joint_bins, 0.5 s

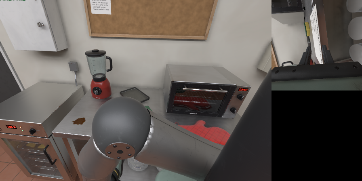R joints -100 50 -4 120 -65 78 79, 200 357 20, 94 -24 -24, -23 6 -97, 30. Torso joints 552. Base. Camera -162 269 579, 86 10 -51, 12 -99 1

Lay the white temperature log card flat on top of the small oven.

131 164 134 111 120 168 148 69 129 128 128 128
